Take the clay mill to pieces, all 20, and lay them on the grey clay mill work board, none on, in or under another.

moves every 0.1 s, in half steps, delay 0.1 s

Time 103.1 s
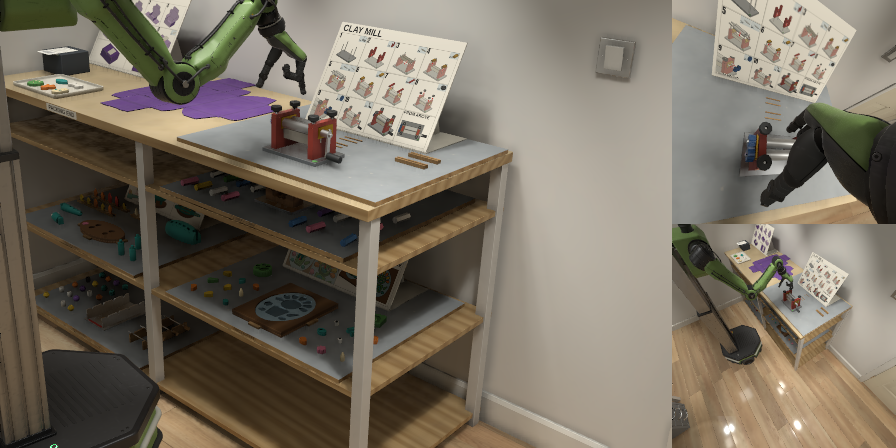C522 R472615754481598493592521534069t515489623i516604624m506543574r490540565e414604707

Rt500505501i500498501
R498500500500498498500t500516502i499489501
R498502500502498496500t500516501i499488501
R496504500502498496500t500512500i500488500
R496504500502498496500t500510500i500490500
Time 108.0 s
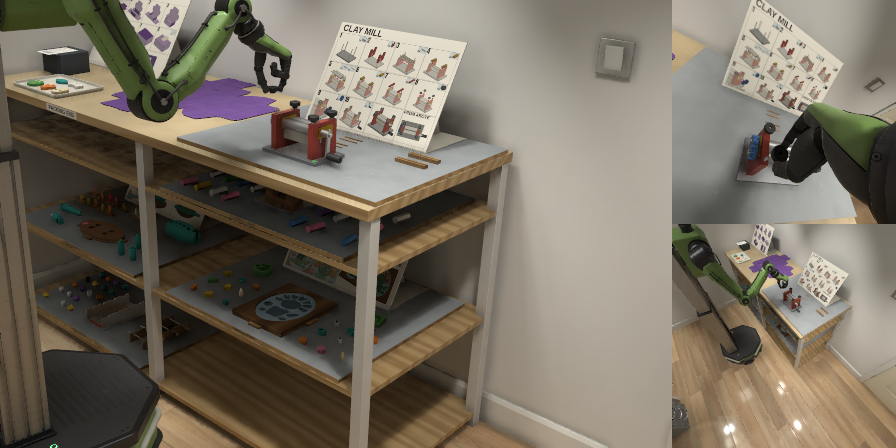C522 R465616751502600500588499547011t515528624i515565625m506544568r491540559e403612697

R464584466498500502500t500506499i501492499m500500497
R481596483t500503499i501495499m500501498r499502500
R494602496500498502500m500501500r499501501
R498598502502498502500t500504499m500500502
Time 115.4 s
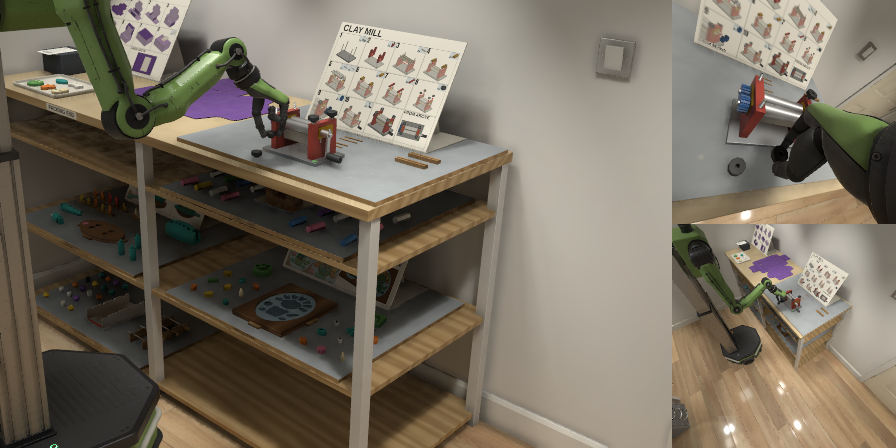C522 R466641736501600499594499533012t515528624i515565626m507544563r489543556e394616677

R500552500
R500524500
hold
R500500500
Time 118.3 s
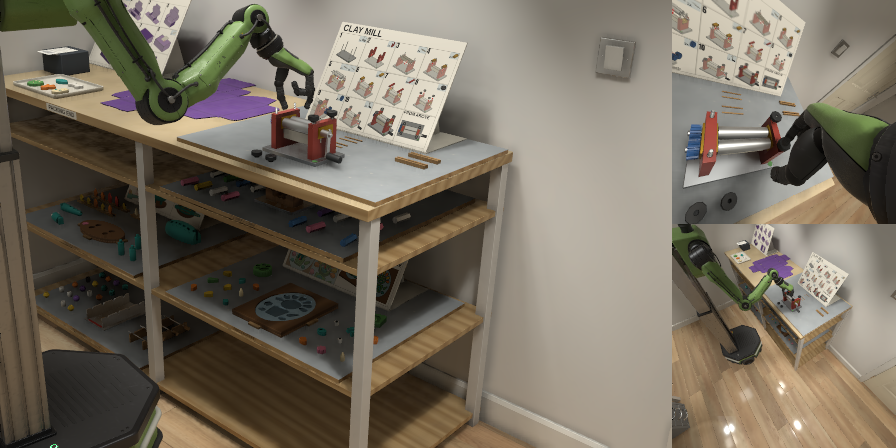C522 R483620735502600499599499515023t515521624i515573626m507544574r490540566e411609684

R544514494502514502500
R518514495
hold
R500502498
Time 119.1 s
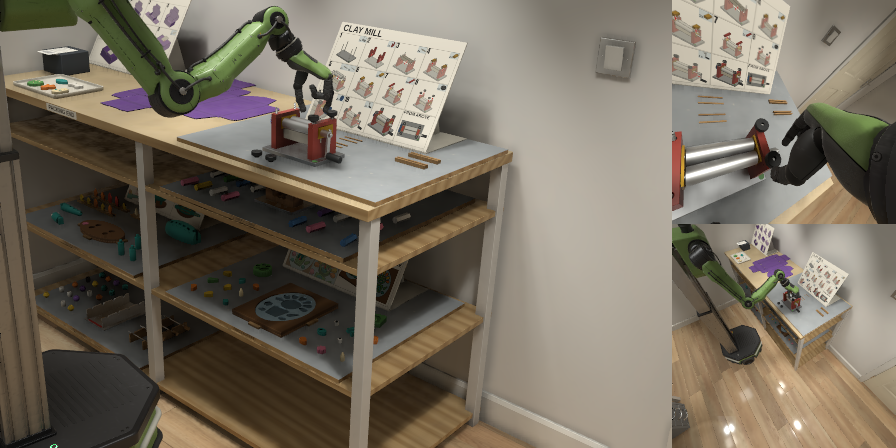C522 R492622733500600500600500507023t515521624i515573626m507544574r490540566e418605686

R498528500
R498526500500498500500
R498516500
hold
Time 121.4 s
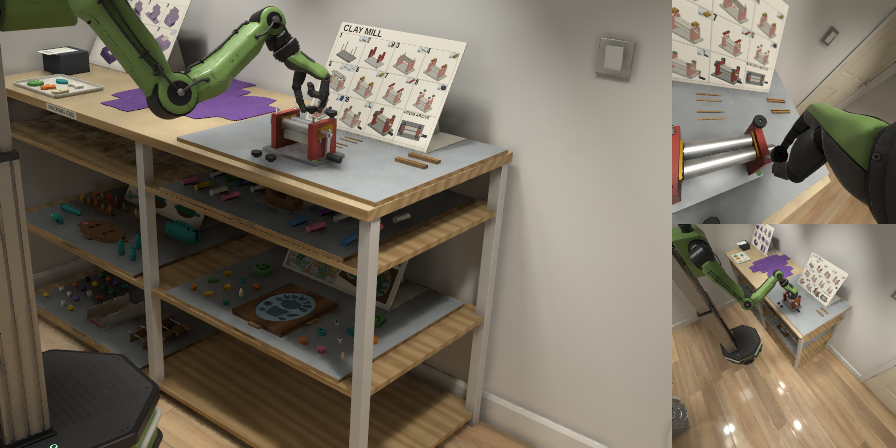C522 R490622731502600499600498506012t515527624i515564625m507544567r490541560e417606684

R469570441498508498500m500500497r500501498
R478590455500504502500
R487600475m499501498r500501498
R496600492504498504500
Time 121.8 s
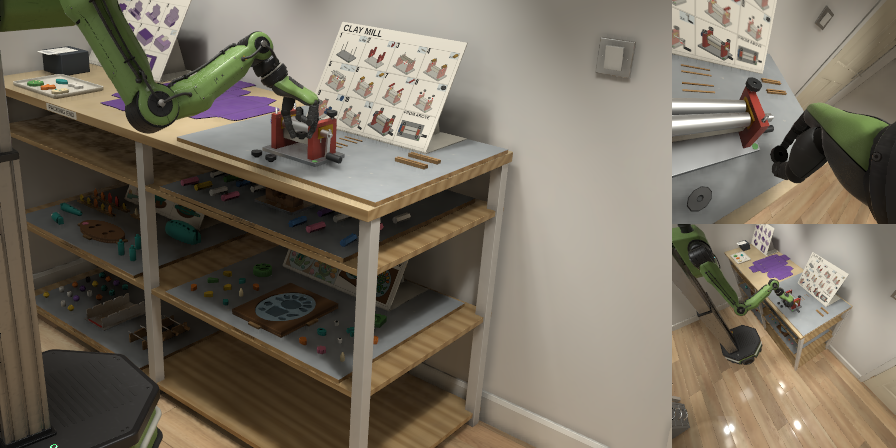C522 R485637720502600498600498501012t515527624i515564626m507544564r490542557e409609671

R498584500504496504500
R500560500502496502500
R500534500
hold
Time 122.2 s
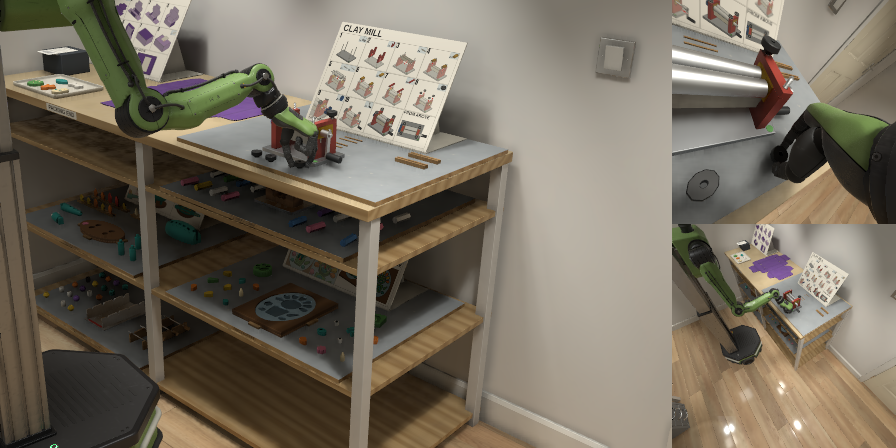C522 R484653720500600500600500503012t515527624i515564626m506545563r490542556e404612670

hold
hold
Rt500509498i501491497
Rt500503499i500497499
Rt500499500i500501500
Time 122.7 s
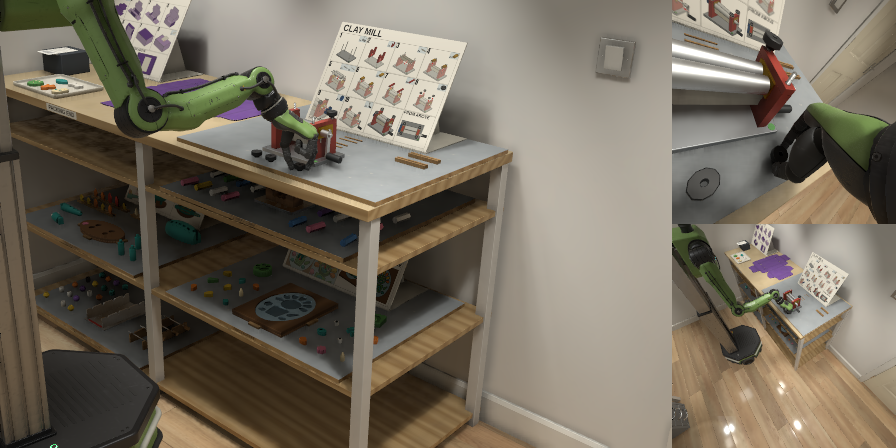C522 R484653720500600500600500504013t515527624i515564625m506545563r490542556e403612670

R500500500t500498500i500502500
Rt500497500i500503500
Rt500496500i500504500
Rt500494500i500509500m500498503r500499504
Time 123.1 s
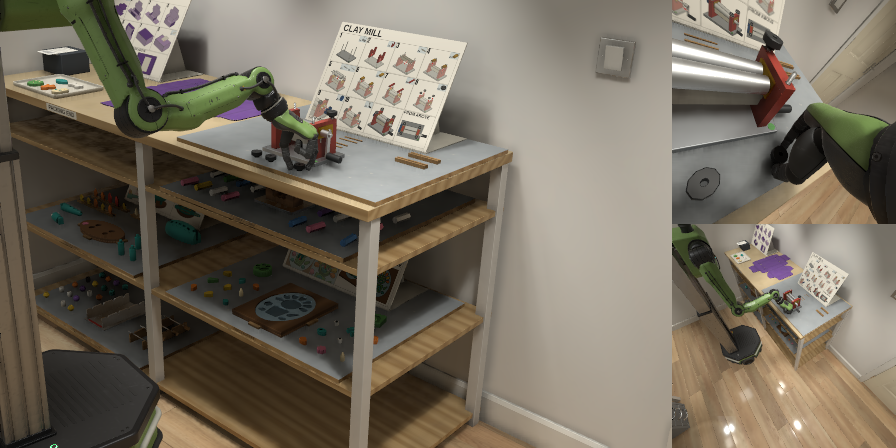C522 R484653720500600500600500504017t515524624i515566625m506545563r490542556e403612670

Rt500497500i500509500m500499504r500499505
Ri500508500m500500506r500499505
Ri500502500m500500506r500499506
Ri500498500m500500506r500499505
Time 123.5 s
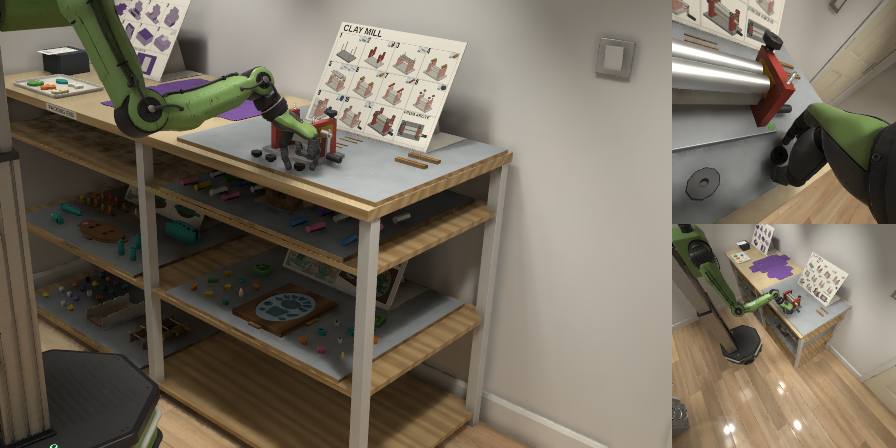C522 R484654720500600500600500504025t515520624i515576625m506544569r490541561e403612670

Rm500500504
R500496500r500500502
R498478500498500498500m500500501
R498454500m500500501
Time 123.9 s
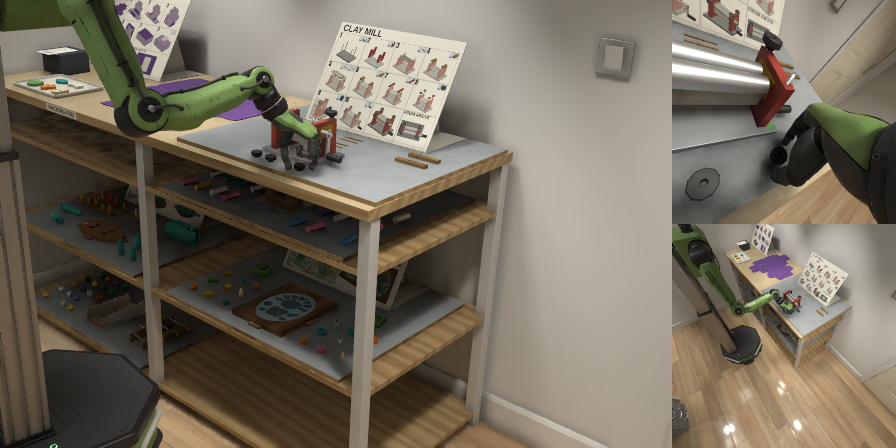C522 R484653720500600500600500504024t515520624i515574625m506544573r490540566e403612670

R500426502496502496500
R502404504494502496500
R509394514496500496500
R517400527498498496500
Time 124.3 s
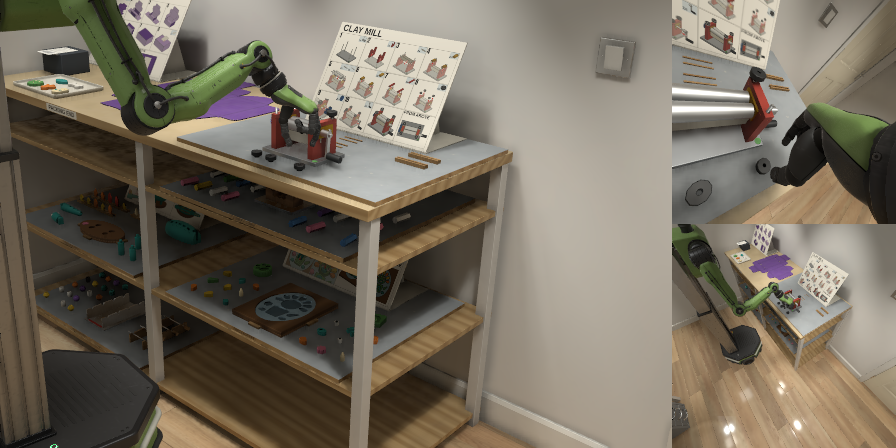C522 R485636720503600497600497503024t515520624i515574625m506544574r490540566e407610670

R534428550500494500500
R551456574504488502500
R562478587504484504500
R560490587504482504500
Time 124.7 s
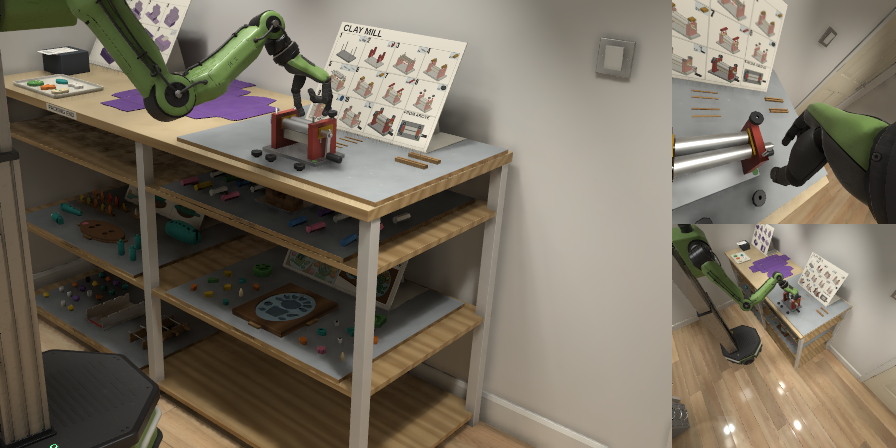C522 R493623732503600499600497509024t515520624i515574625m506544574r490540566e416606682

R549496572502484504500
R534496552502490502500
R517498527502494500500
R504500508500498500500
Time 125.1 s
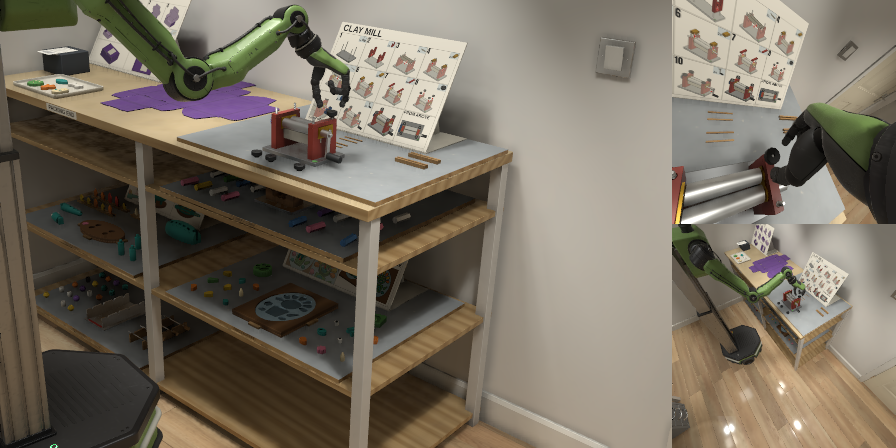C522 R502621746500600500598500518024t515520624i515574625m506544574r490540566e423600697

hold
hold
R500512500
R500522500
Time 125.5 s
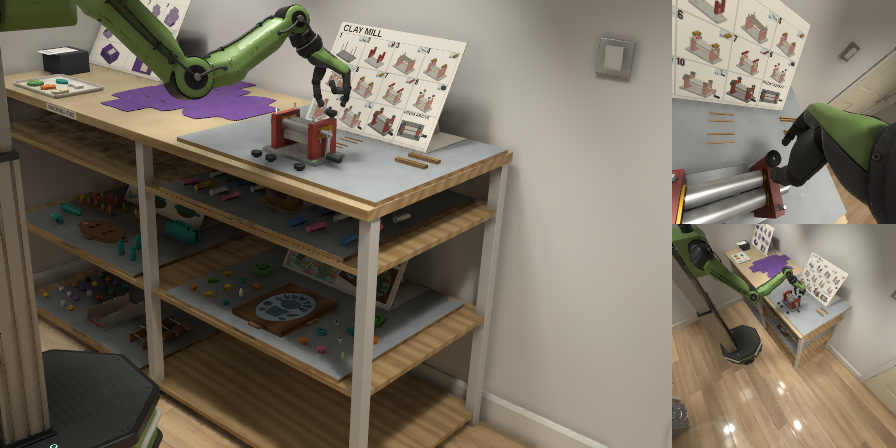C522 R502622746500600500598500519024t515520624i515574625m506544574r490540566e424599698

R500528498
R498526498500498498500
R498516498
R500506500500500500500
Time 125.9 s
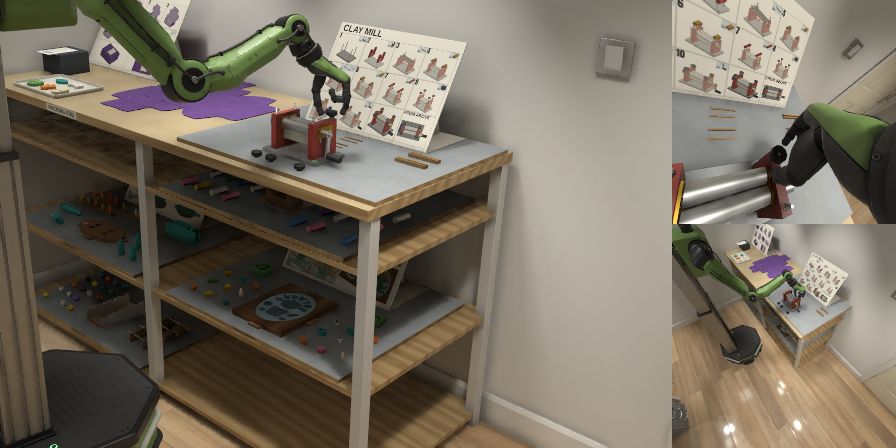C522 R502627745500600500598500520024t515520624i515574625m506544574r490540566e422600697

hold
hold
hold
hold
R498498500
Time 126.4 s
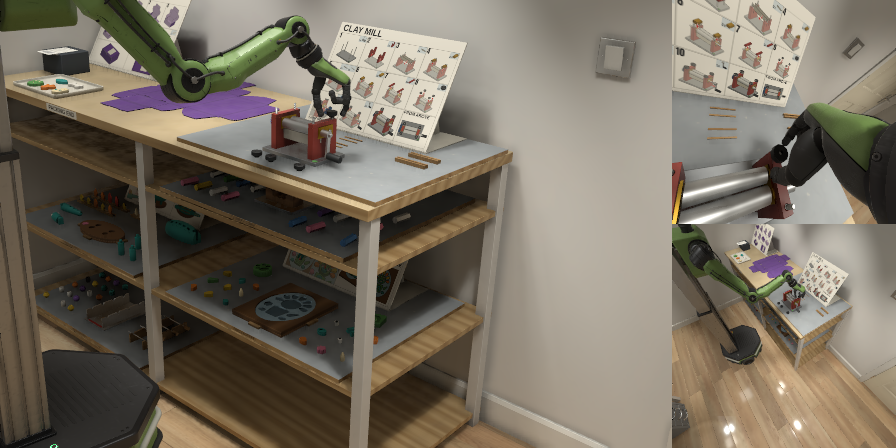C522 R502627745500600500598500519024t515520624i515574625m506544574r490540566e422601697

hold
R500498500
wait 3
Rt501504500i500495500
hold
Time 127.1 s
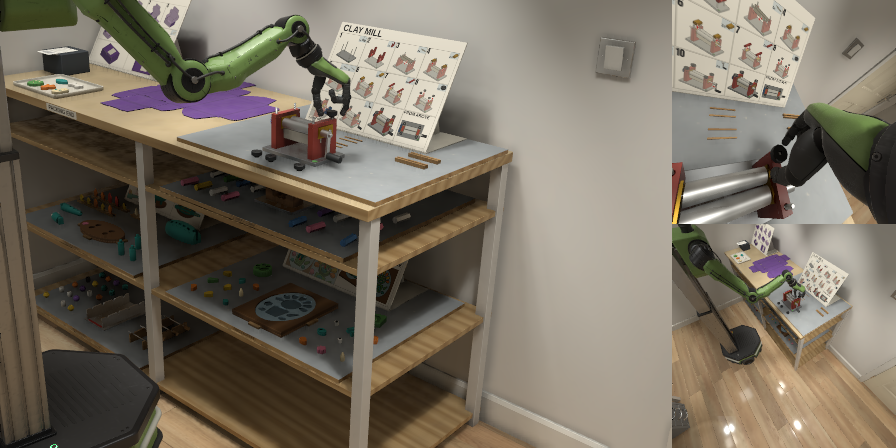C522 R502627745500600500598500519023t515520624i515574625m506544574r490540566e422601697

Rt500504500i500495500
Rt500503500i500495500
Rt500503500i500495500
Rt500503500i500495500
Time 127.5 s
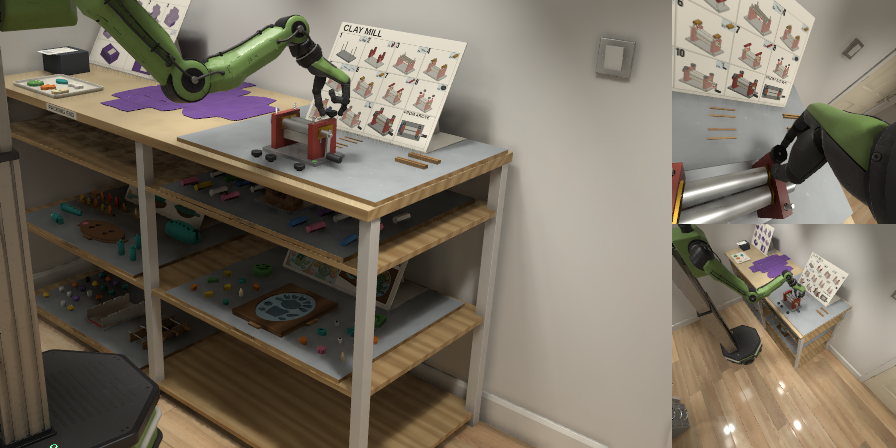C522 R502627745500600500598500519016t515525624i515567626m506544574r490540566e422601697

Rt500503500i500499499
Rt500504500i500500499
Rt500501500i500496499
Rt500504499i501492499m500500499r500500499
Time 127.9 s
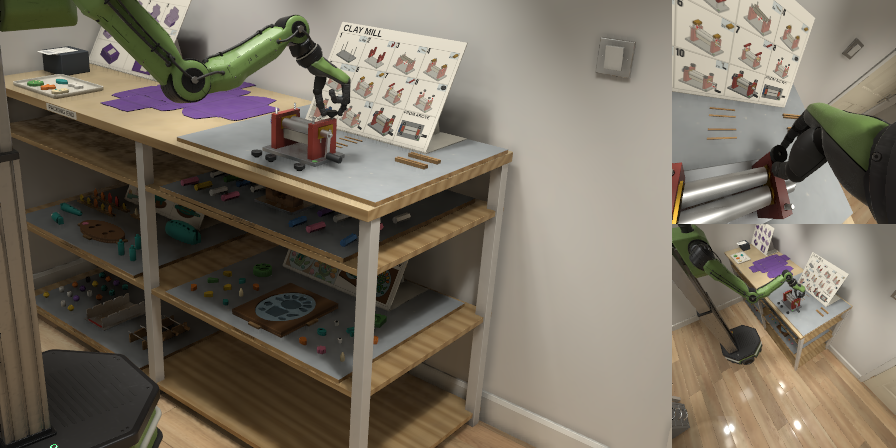C522 R502627745500600500598500519013t515527624i515567625m506544574r490540566e422601697

Rt500504499i501491499m500500497r500500497
Rt500505498
R498488500t500505499m500500497r500500497
R498466500t500506499m500500497r500500497
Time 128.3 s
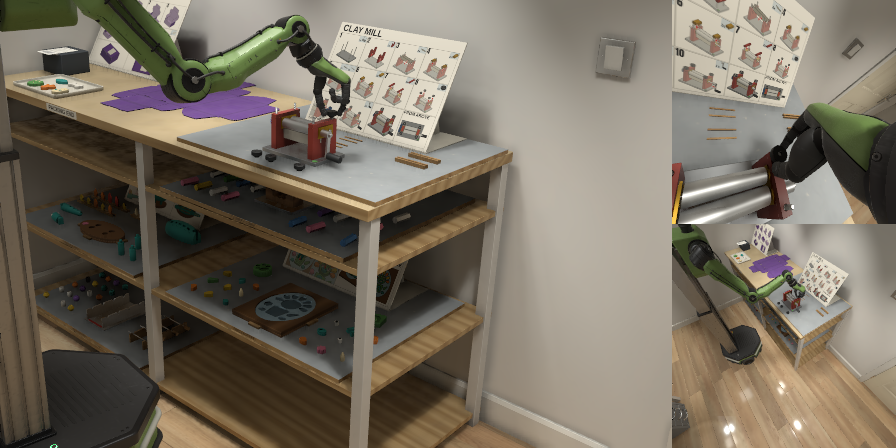C522 R502627745500600500598500519012t515527624i515565626m506544571r490540563e422601697

R484458491500502498500i501491498m500500497r500500497
R455464472500502496500m500500497r500500497
R428486451498502494500t501508498m500500497r500501497
R411502442498502496500t501510497i501491497m500500497
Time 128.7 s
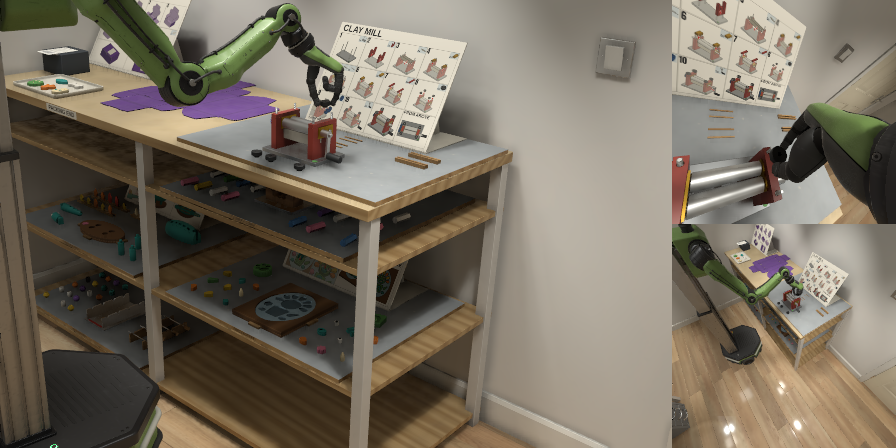C522 R497620742503600500598497518012t515526624i516564626m506544568r490541560e421602695

R407520440496504500500t501511497i501490497m500500497r500501498
R411534442496504502500t501511497m500500497r500501498
R432560457i502489497m500501498
R463588478500498504500r499501499
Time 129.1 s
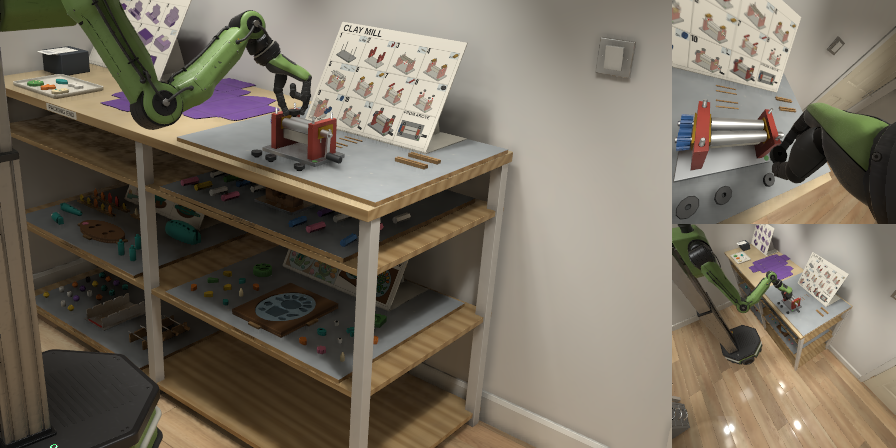C522 R478625729504600498599496516012t515527624i515564625m506544564r490542557e410610679

R488608493502496506500
R498612500504496506500
R500594502
R500566500502496502500
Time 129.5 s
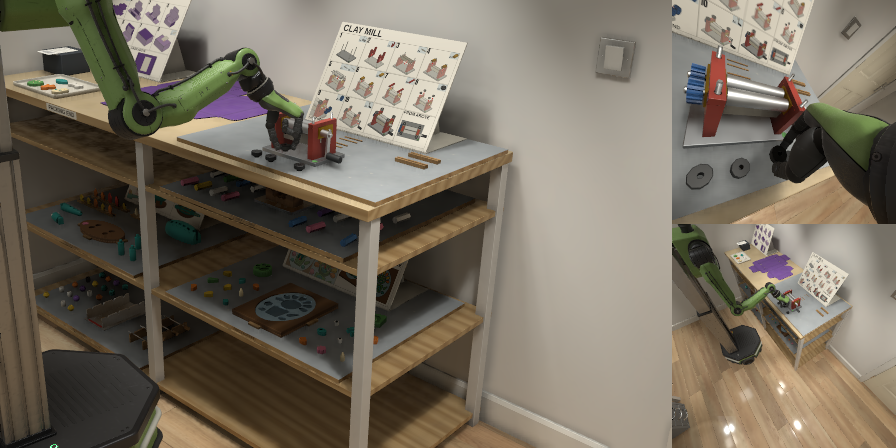C522 R475646728501600499598500518012t515527624i516564626m506545563r489543556e400614673

R498538500
hold
R500502500
hold
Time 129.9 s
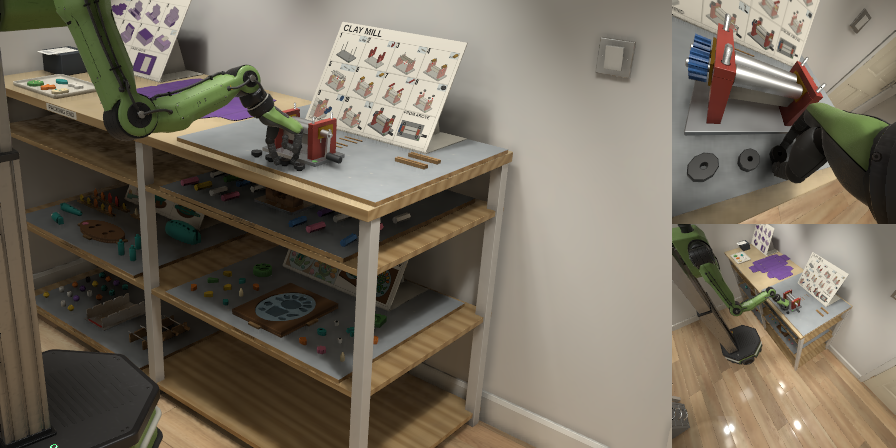C522 R475653728500600500598500520012t515527624i516564626m506545563r489543556e397615673

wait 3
R502502500
hold
hold
Rt501508498i500492498
Rt500503499i500497499
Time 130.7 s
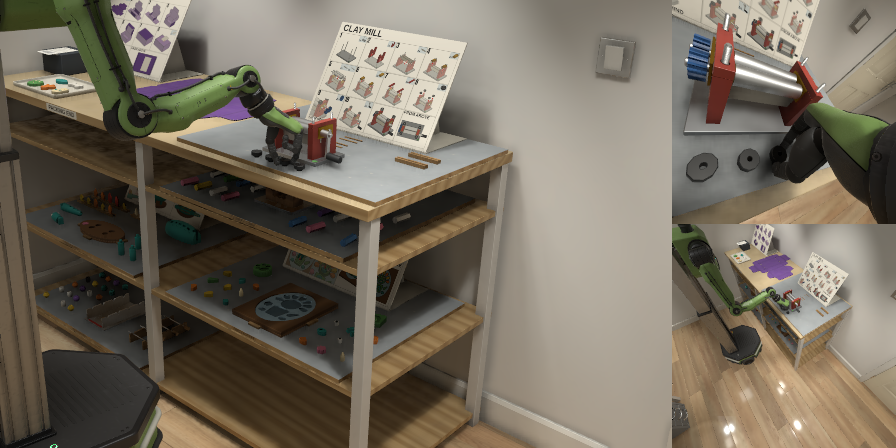C522 R475653728500600500598500519012t515527624i516564625m506545563r489543556e397615673

Rt500499500i500501500
Rt500498500i501502500
Rt500497500i500503500
Rt500496500i500504500
Rt500489500i500513500m500499505r500498504
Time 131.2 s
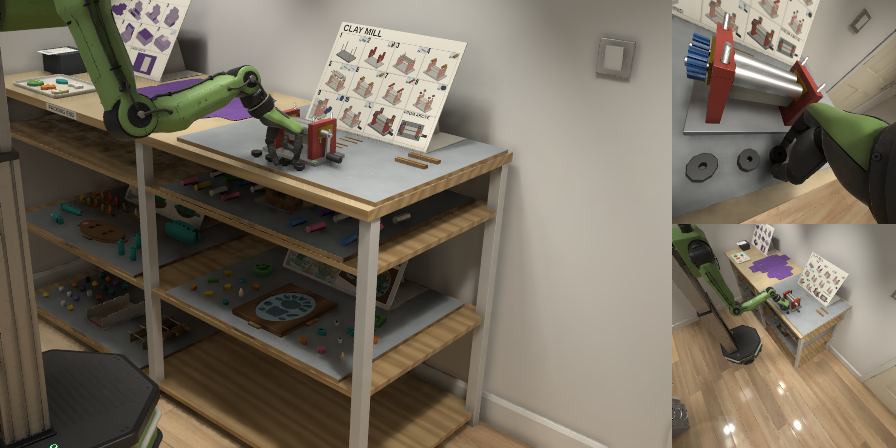C522 R476653728500600500598500519016t515524624i516566625m506545563r489543556e397615673

Rt500481501i500523500m500498507r501497506
Rt500476500i500533498m500499507r501498507
Rt500475499i500526498m500500506r500500506
Rt500485499i500518498r500500504
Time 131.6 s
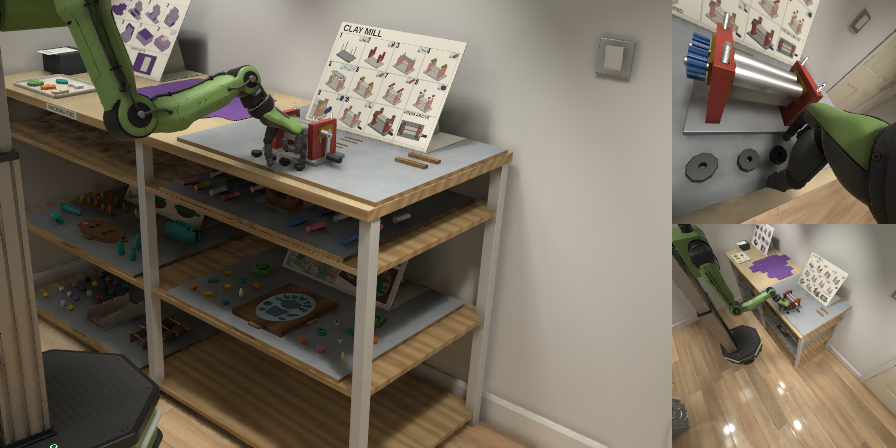C522 R475654727500600500598500519045t515505625i515588626m506543570r490540562e397615672

R504498504t500493499i500517496
Ri501517495m500500501
Ri501517494
Ri502519493
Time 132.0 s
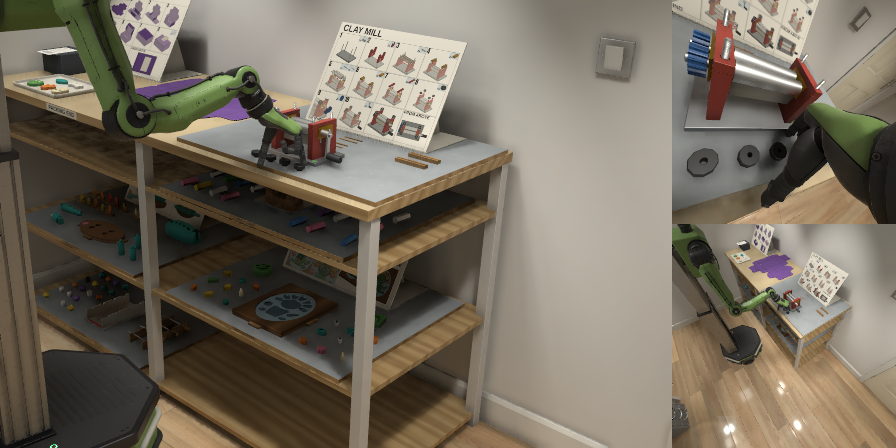C522 R475654727499600500598501519064t515490624i514595627m506544574r490540566e397615672

Ri502520493
Ri503521492
Ri503522491
Ri504522491
Ri504522490
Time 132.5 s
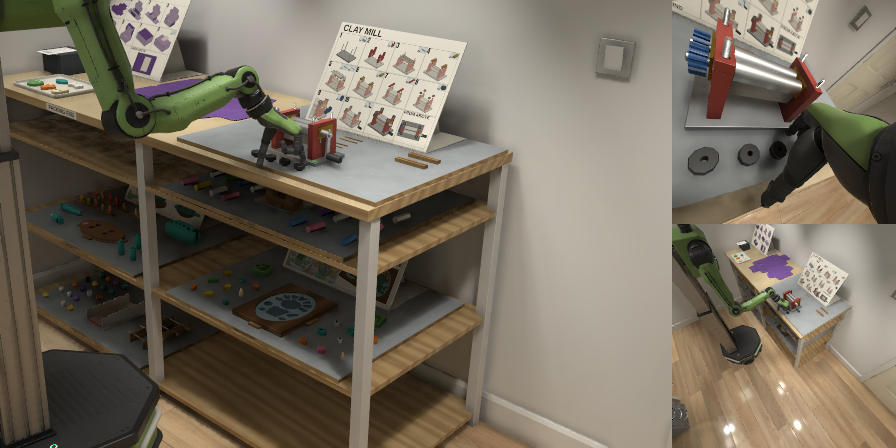C522 R474654726499600499598501519066t515490624i514598626m506543574r490540566e397615672

Ri504523490
Ri504524490
Ri505525489
hold
Ri505526488
hold
Ri506524488
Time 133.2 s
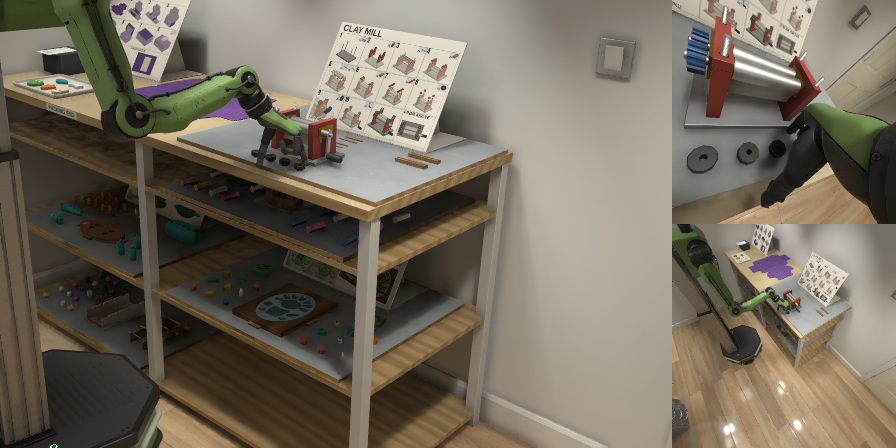C522 R474654726499600499598501518067t515490624i514601625m506543574r490540566e397615672

hold
Ri507524488
hold
Ri507525488
hold
Ri507525487
hold
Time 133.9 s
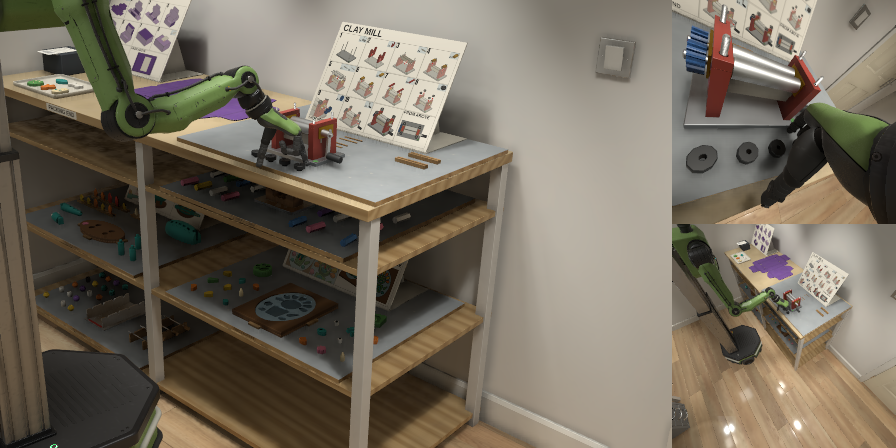C522 R474654726499600499598501518069t515490624i514605624m506543574r490540566e397615672

hold
Ri508519490
R509492516i508518490
R509472516502496496500i508517491
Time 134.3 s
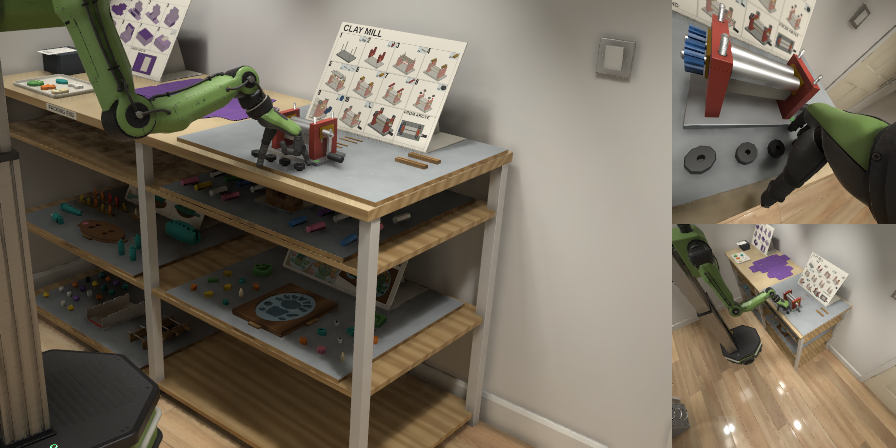C522 R474654725499600499598501518070t515490624i514607623m506543574r490540566e397615672

R509446518500498494500i508517491
R507412518500498494500i508516492
R498398510496498494500i501498501
R502382510494496492500i500494503
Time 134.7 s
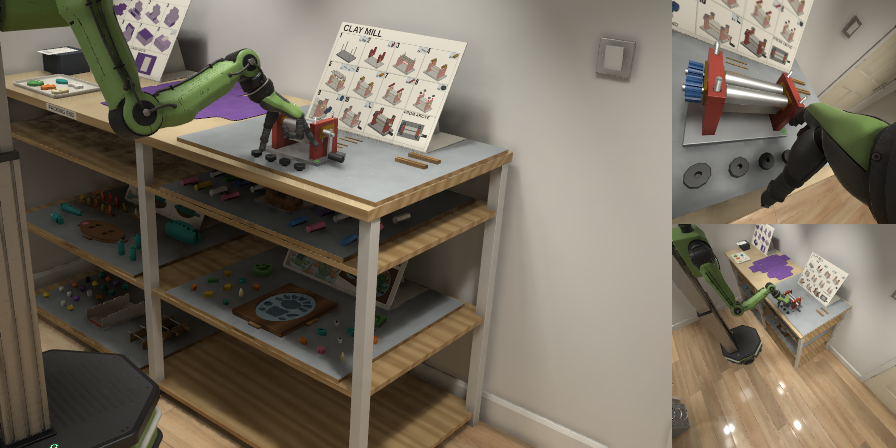C522 R476642727501600498598499517075t515490624i518617619m506543574r490540566e400614672

R511382516490488492500i500494503
R529402527481472489500i500497501
R546426536471454485500i499496501
R556440539467446484500i498495502
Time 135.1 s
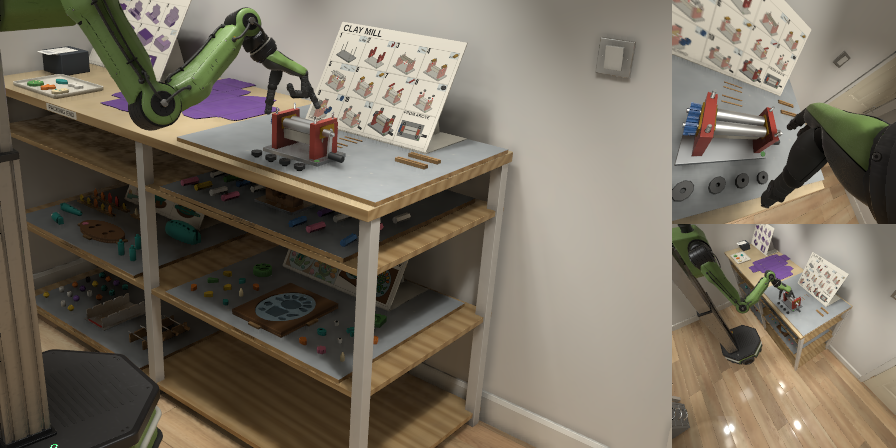C522 R480620730510599489595494531070t515490624i517608623m506543574r490540566e409610678

R556446539465446484500
R554454538465448484500
R552472536467450484500
R535524524477464489500
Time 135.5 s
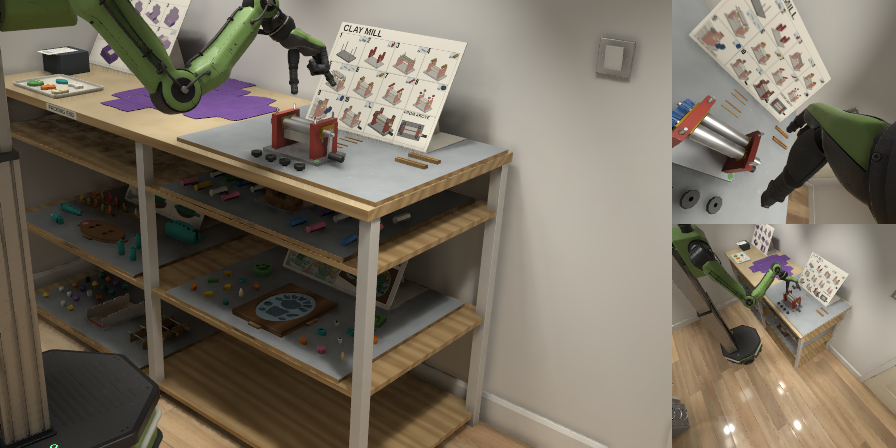C522 R493609737528592472575497566068t515490624i515604624m506543574r490540566e418605690

R517572511490480494500
R504584502
R500564498502498500500
R498536500
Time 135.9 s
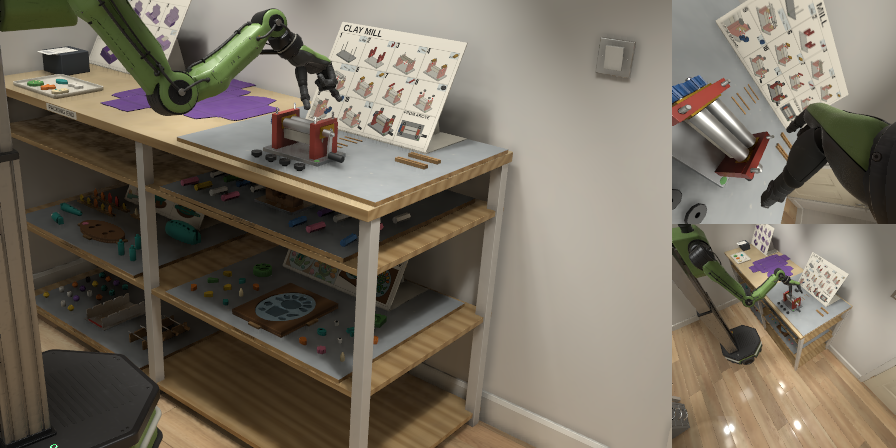C522 R497621740535588469566500575068t515490624i515604624m506543574r490540566e416606691

hold
hold
hold
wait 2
R502514504500498500500
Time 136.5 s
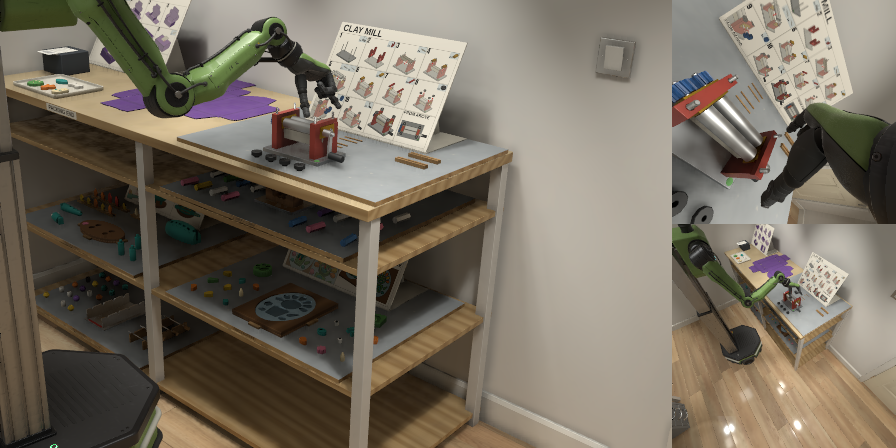C522 R496624740535589470566499575068t515490624i515604624m506543574r490540566e414607690

R504528506
R504536506498496500500
R504532506498496500500
R502520504
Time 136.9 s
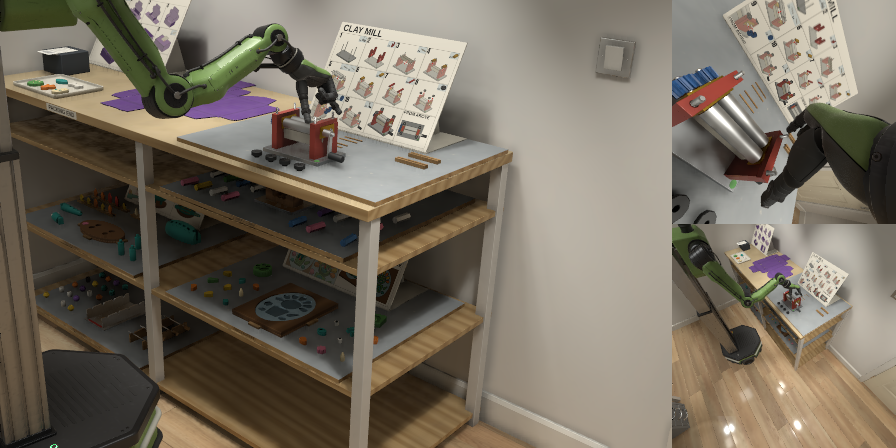C522 R497629740536589470565500576068t515490624i515604624m506543574r490540566e413608691

hold
hold
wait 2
Rt500507501i500493501
Rt500508501i500492501
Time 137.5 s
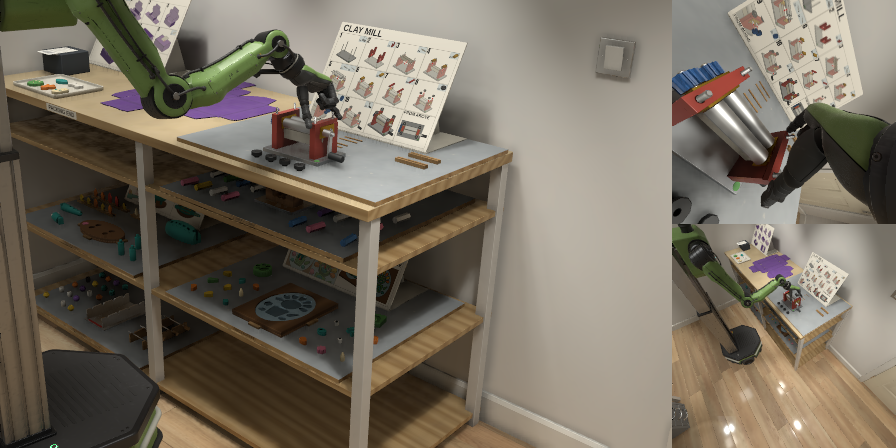C522 R498631741536588470564500577068t515490624i515604624m506543574r490540566e413608691

Ri500493500
Rt500504500i500495500
Rt499500500i500498500
Rt500506501i500493501m500500499r500500499
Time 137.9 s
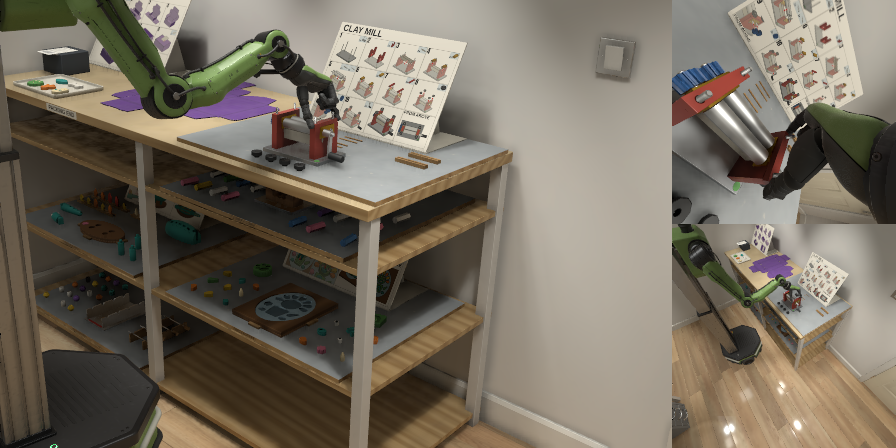C522 R498631741536588470564500577057t515497624i515596625m506543574r490540566e413608691

Rt500512502i500487502m500500497r500500497
Rt500515502i500484502
R500498500m500500497r500500497
R500482500t501515501i501484501m500500497r500500497
R500464500498500498500m500500497
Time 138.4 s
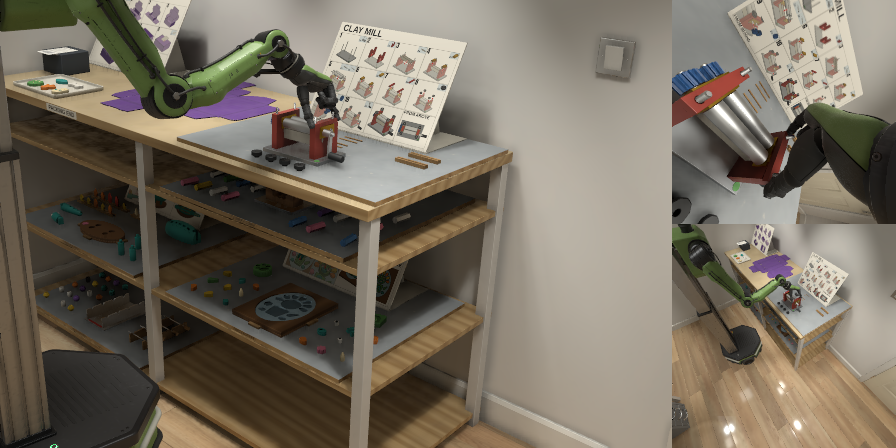C522 R498631741536588470564500577055t515499625i515595626m506544570r490540562e413608691

R500442500m500500497r500500497
R502438494498502496500
R518470467496506494500t500515501i500485501m500500497r500501497
R537514436494510492500
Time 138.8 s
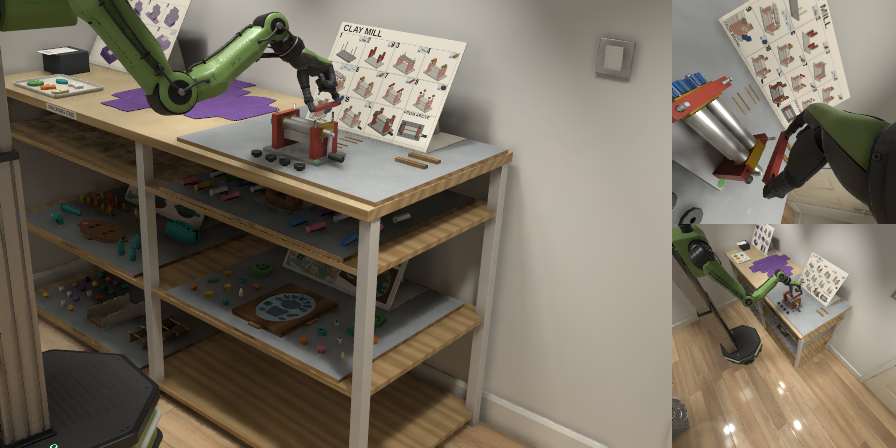C522 R498620740538587469564500576055t515498625i516594626m506544567r490540559e416606692

R548540420494514492500m500500497
R550546418494514494500m500501498r500501499
R548546418494514494500
R548546418496512494500
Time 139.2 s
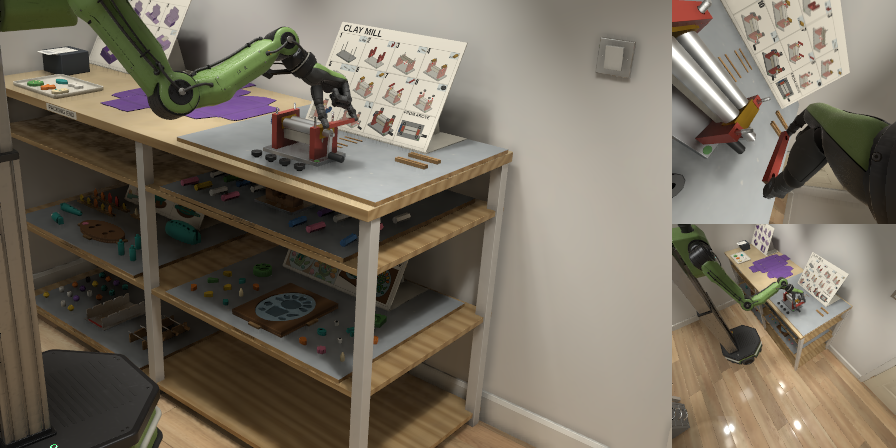C522 R508628723538584461571500570055t515498625i515594626m506544563r490542557e418605682

R548546418496514494500m500501499r500501499
R550546418498514498500
R550546418498516500500
R546546422500518500500
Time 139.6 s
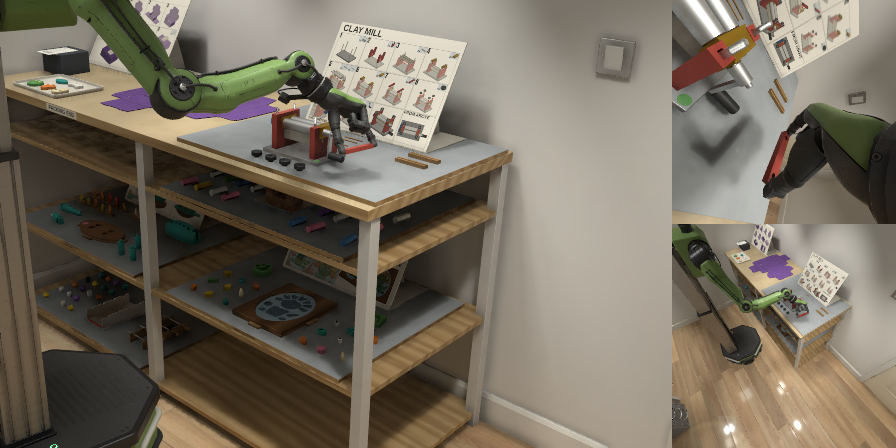C522 R518638706536582455578500562056t515498625i515594626m506545563r490543556e421602674

R535554440502512500500
R522562461504508502500
R511556481502502502500
R504538494
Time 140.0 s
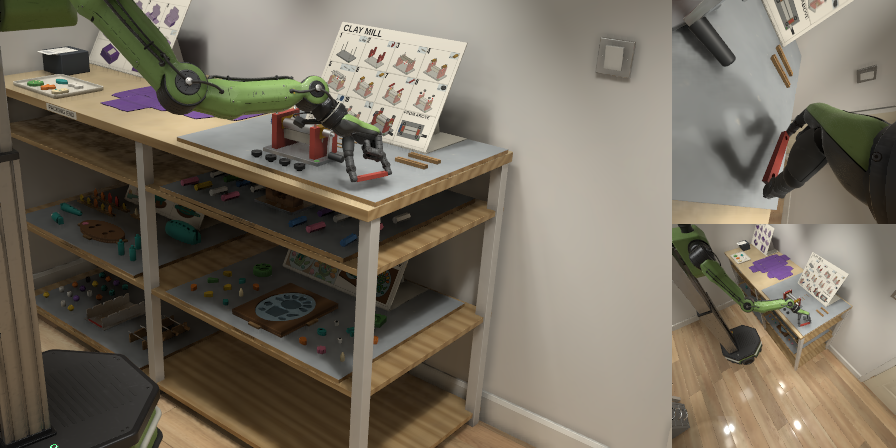C522 R525650695530583454583500555056t515498625i515594626m506545562r490543556e424599673

R498520500500498500500
hold
hold
hold
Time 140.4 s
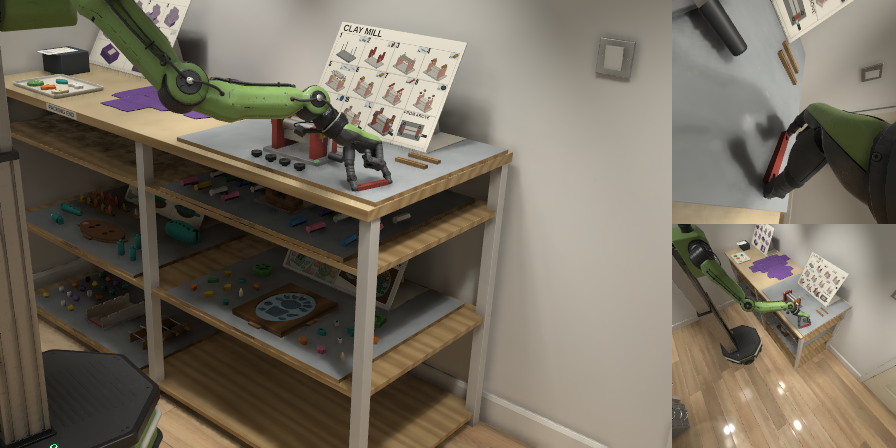C522 R525654694531583454583500556056t515498625i515594626m506545562r490543556e425599675

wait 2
Rt500508501i501493501
Rt501500500i501500500
Rt500499500i500501500
Rt500497500i500502500
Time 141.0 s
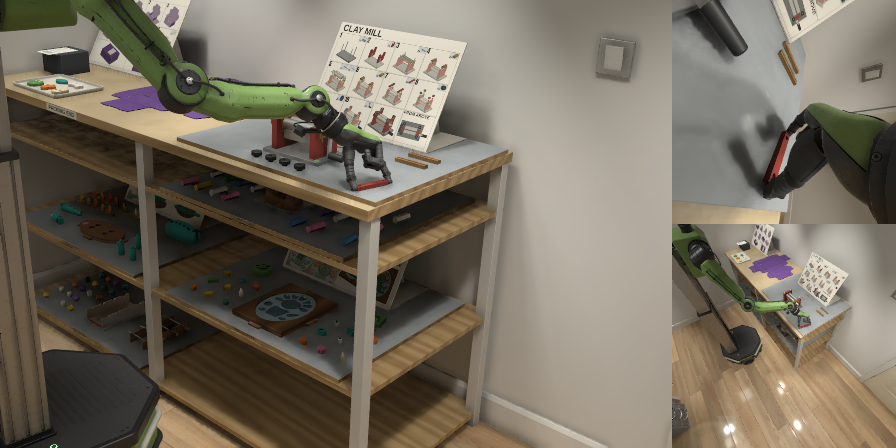C522 R525654694531583454583500556058t515497625i515595625m506545562r490543556e425599674

Rt500497500i500503500
Rt500495499i500507499m500499503r500499502
Rm500499506r500499505
Rt500497499r500499506
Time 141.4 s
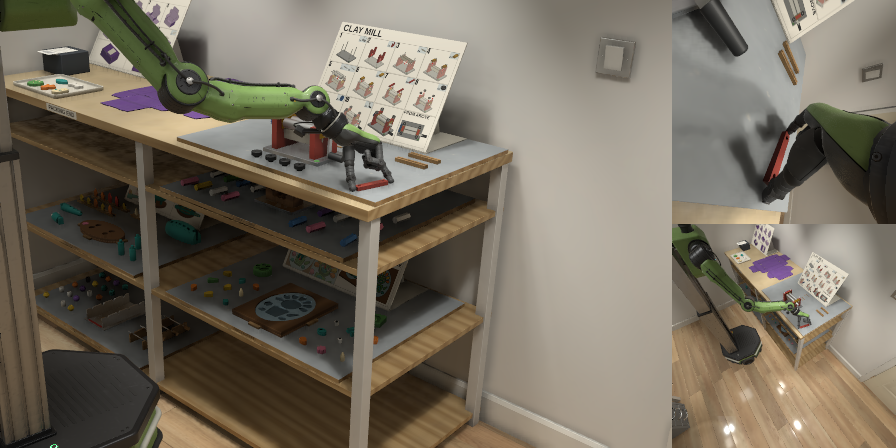C522 R525654694531583454583500556065t515493624i515602625m506545564r490542557e425599674

Rm500500506r500499506
Rt500499500m500500505r500499505
Rm500499505r500499504
hold
